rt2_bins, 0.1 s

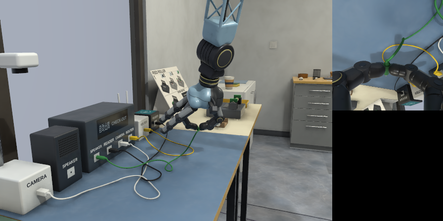R 599 -278 113, 17 -35 -92, 97 24 9, 5, tips 0 -16 158, 30 120 161, 0 12 161, -30 120 161. Camera 603 678 382, 11 -97 -21, -99 -11 -1

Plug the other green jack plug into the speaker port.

0 135 141 129 128 127 141 255 128 128 128 128 128 128 128 128 128 128 128 128
